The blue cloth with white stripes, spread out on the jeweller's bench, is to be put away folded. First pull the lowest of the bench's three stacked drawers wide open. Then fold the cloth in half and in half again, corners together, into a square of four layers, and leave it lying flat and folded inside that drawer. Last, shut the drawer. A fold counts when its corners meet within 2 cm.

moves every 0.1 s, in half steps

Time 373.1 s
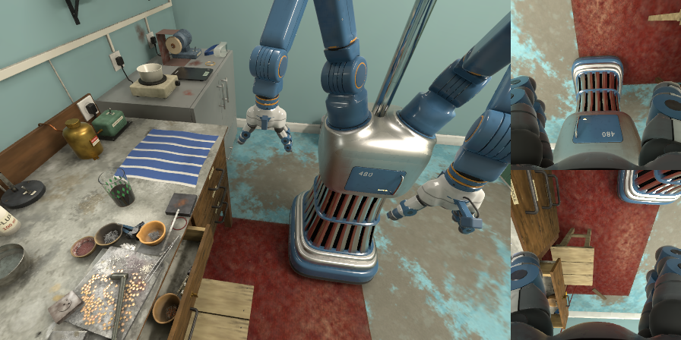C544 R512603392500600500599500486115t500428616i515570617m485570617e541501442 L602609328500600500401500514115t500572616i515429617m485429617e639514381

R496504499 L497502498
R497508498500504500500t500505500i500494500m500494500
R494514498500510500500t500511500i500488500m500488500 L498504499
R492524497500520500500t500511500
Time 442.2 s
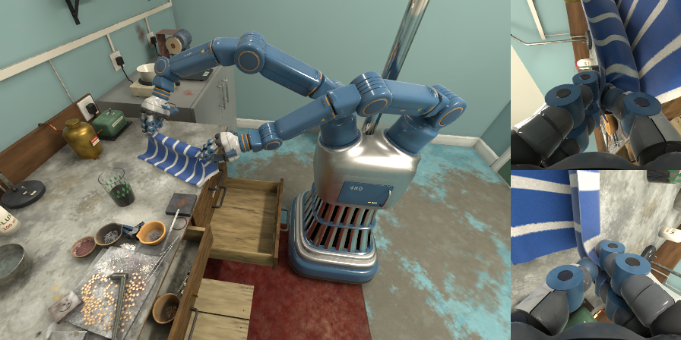C544 R410621434466577446460436434000t500496616i517509620m482506619e501561445 L465624401403521486521598503000t500512616i517498617m483498616e585578406

R470458450495512504500 L473460457498498516500
R469468446495510504500 L470470450497496513500
R469480446495510504500 L469480448499494512500t500496498i498503498m502503498
R470492447496508502500 L466494449498492509500t500495497i498504498m502504498
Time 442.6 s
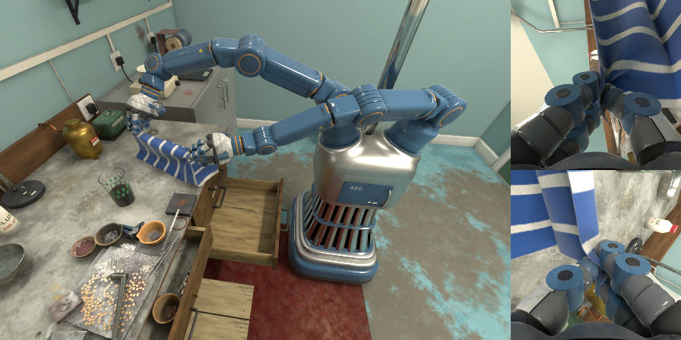C544 R403613423459574446456433441000t500496616i517509620m482506619e501562440 L459616391402511482511599501000t500512616i517498617m483498616e584586404

R474500452496506502500 L468502453500492507500i498505497
R482518471499504502500 L477518470500496503500t500494496m502505497
R490532487 L485534486501498498500t500493496i498506497
R497540498501500498500 L489542494501500496500t500495497i498505497
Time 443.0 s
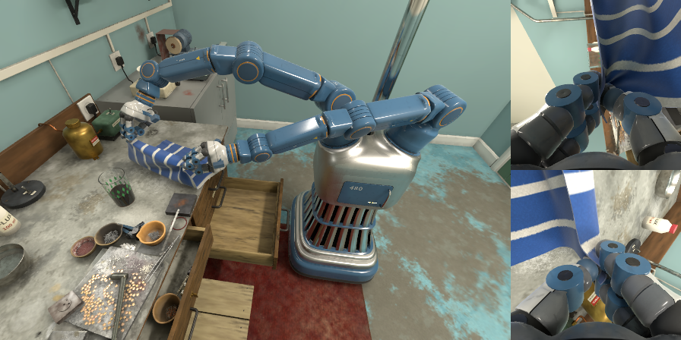C544 R400617416457573446455431443000t500496616i517509620m482506619e499566437 L456620384403509478509600502000t500512615i517499616m483498616e582599407

R497542500501498498500 L491544496501500496500t500497498i498502498m502503498
R497536500 L492536494501500496500t500498499m502502499
R497524500 L491528496
R498512499 L491516496
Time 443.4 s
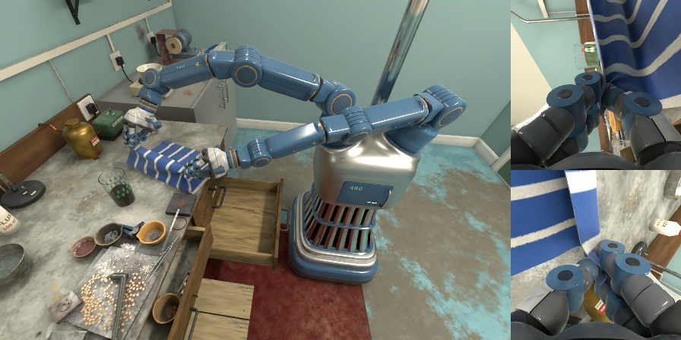C544 R400623416458573446455432442000t500496616i517509620m482506619e498569437 L456626384403512478512599502000t500512616i517499616m483498617e582605408

hold
hold
hold
hold
hold
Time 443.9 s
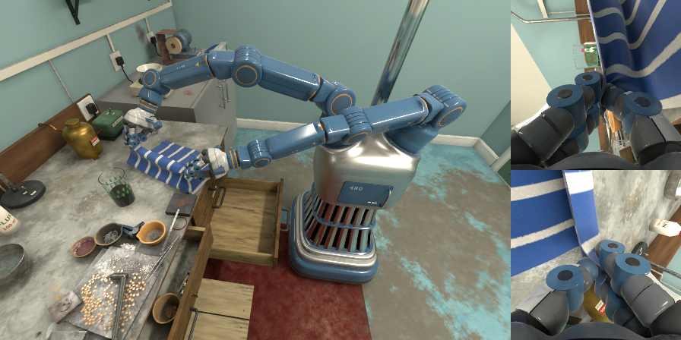C544 R400623416458573446455432442000t500496616i517509620m482506619e498569437 L456626384403512478512599502000t500512616i517499616m483498616e582605409

L488506493
hold
L489506494
hold
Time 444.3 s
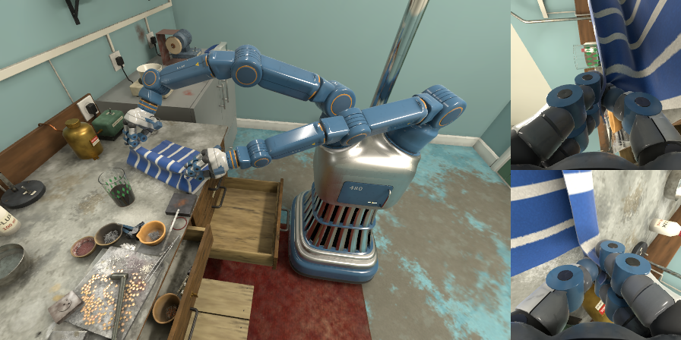C544 R400623416458573446455432442000t500496616i517509620m482506619e498569437 L456626384403512478512599502000t500512616i517499616m483498616e582606409

L490506493501500498500
hold
R499510504501498498500 L490510500
R504516511 L492516507501502498500
